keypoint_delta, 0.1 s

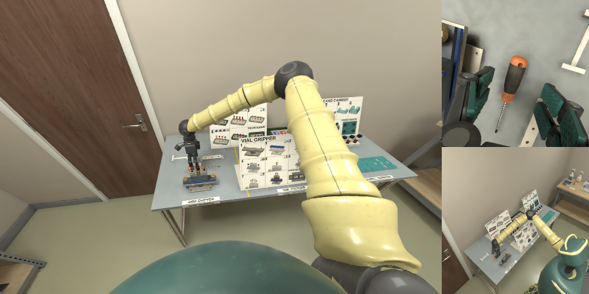R -164 657 595, 0 100 1, -13 -1 99, 70. Camera 751, 0 68 73, 100 0 0

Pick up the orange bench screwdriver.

R500505499500500501500500501
